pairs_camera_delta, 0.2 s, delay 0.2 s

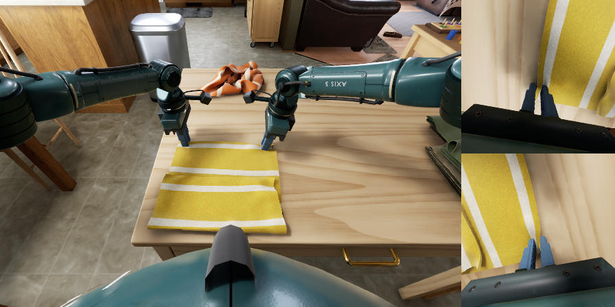R 103 -28 651, -18 65 74, 9 -74 67, 10. L -135 -40 663, 9 67 74, -8 74 -67, 11. Base. Head 0 48. Camera 1281, 0 -67 -74

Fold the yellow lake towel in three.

R: position x=+0 y=+6 z=+1 rotation rx=+0.0 ry=-0.2 rz=-0.1 grip=-6 | L: position x=-1 y=+7 z=+0 rotation rx=-0.3 ry=-0.1 rz=-0.1 grip=-6 | base forward=+0 left=+0 turn_left=+0.0 | head pan=+0.1 tilt=+0.0
